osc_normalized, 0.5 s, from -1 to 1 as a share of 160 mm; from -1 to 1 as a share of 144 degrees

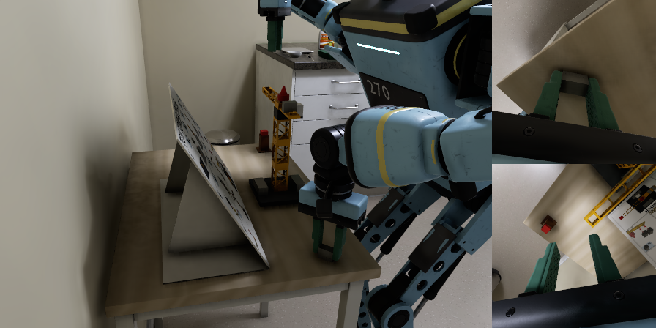R 341 -200 341, 0 1 -100, 60 80 1, 36. L 371 247 22, 0 1 -100, 65 -76 -1, 29. Base. Camera 668 781 456, -23 -89 -40, -97 25 1

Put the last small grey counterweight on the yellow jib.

[0.000, 0.000, 0.000, 0.000, 0.000, 0.000, 0.34, -0.005, -0.053, 0.561, 0.000, 0.003, -0.213, 0.98, 0.000, 0.000, 0.000]
